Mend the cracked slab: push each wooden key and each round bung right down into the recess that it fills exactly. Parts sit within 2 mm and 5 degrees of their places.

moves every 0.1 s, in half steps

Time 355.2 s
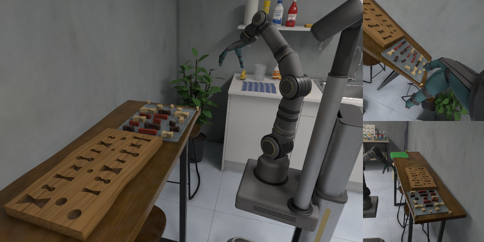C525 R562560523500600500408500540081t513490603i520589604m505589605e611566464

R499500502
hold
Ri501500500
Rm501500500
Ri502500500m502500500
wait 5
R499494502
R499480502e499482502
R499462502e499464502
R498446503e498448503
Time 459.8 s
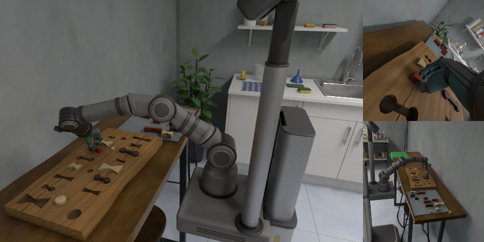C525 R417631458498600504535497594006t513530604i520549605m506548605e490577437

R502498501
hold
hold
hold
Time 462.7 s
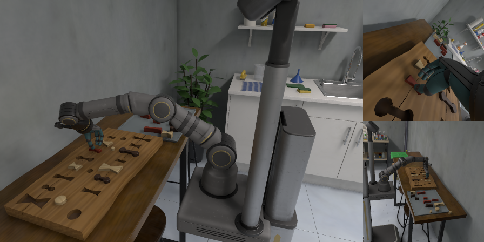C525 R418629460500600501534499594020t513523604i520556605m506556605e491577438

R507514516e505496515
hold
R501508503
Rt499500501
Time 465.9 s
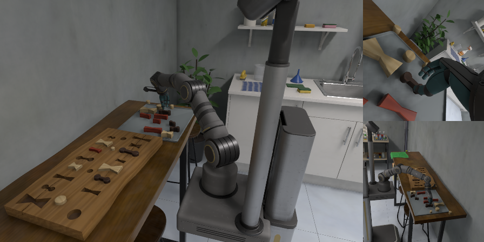C525 R481631570500600500533500594026t512520605i520558605m506559605e518577478

hold
hold
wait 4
R498500499
R496500500
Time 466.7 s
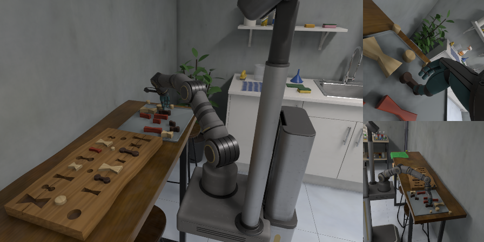C525 R481632570500600500533500594026t512520605i520558605m506559605e518577479

hold
hold
hold
hold
R498520499t500505500i499495500m500495500e507502504
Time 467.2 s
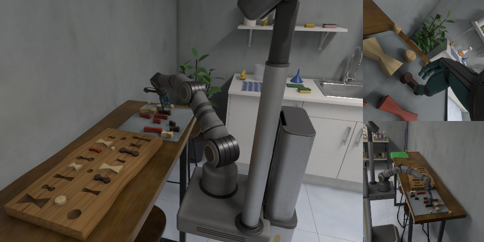C525 R481632570500600500533500594025t512520605i520558605m506559605e518577479

R497536498
R498538499500498500500t500505500i500495500m500494500
R498526499t500505500i500495500m500494500
Rt500505500i500495500m500494500
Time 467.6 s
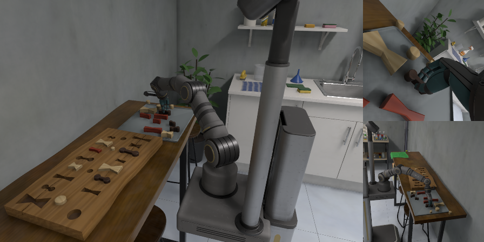C525 R480637570500600500532500595013t513526605i520552605m506551606e518578479

R498506499t500505500i500495500
Rt500502499i500498499m500498499
Rt501508498i499497499m499496498
Rt501513495i499494498m499494497
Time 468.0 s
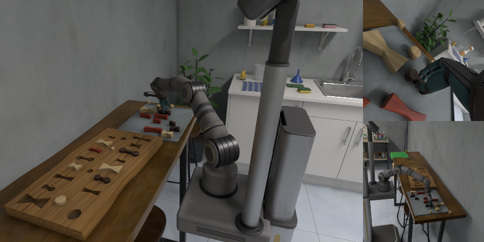C525 R480638570500600500532500595007t513529604i520549605m505549605e518578480

Rt502516494i499493497m499493496
R500496500i499492497m500492496
R500482500
R499462497m500492497
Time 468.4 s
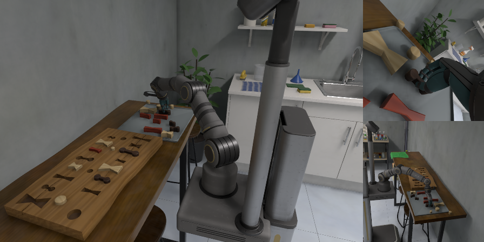C525 R480636570500600500532500595006t513530604i520549605m506548605e518578479

R491432485
R479412466
R460418432502498501500
R443438406502496501500
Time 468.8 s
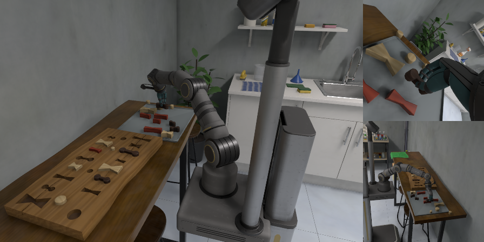C525 R476624564499600501532500595006t513530604i520549605m506548605e518574476

R432466385501496503500
R431484380499496502500
R431494377499496502500
R431496377499496502500
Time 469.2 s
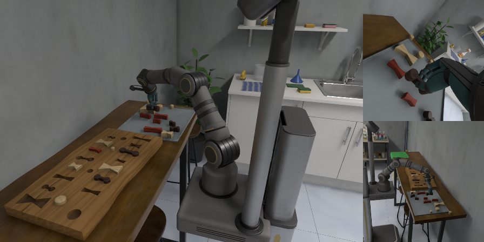C525 R465621545498600501529499596006t513530604i520549605m506548605e518565465

R427498375501496503500
R427498375501496503500e497478456
R427500375499496502500
R429500376499494502500
